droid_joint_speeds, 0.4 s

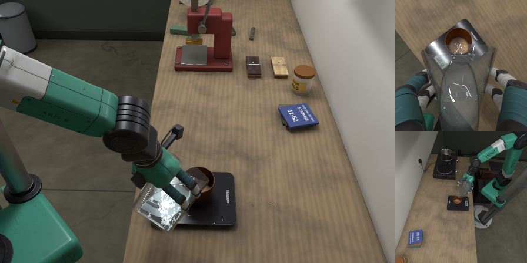R joints -58 9 119 17 39 37, 246 378 166, -2 31 -95, 99 16 3, 104, tips 18 -62 148, 18 58 147, -18 56 147, -18 -59 147. Torso joints 768. Camera 636 90 799, -52 50 -69, 69 73 0

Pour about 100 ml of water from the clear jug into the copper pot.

[-0.01, 0.00, -0.02, -0.02, 0.02, 0.03, 0.29, 0.000, 0.000, 0.000, 0.000, 0.000, 0.000, 0.000, 0.000, 0.000, 0.000, 0.000, 0.000, 0.000]
